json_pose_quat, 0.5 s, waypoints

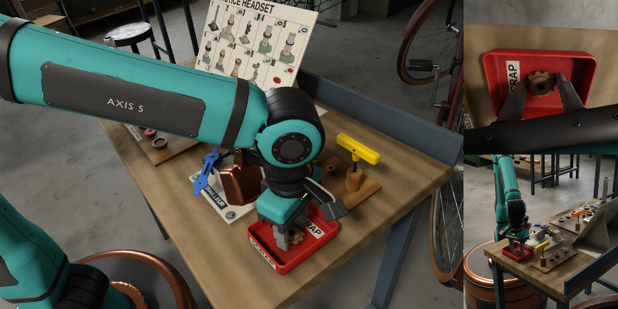R 549 -107 820, 0 0 -100, -81 -59 0, 45. Camera 444 -429 1291, 7 77 -64, 96 -22 -15
{"arm": {"position": [0.549, -0.107, 0.820], "rotation": [0.001, 0.892, -0.452, -0.001], "gripper": 0.045}}

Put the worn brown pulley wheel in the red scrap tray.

{"arm": {"position": [0.549, -0.106, 0.817], "rotation": [-0.003, 0.892, -0.451, 0.001], "gripper": 0.060}}
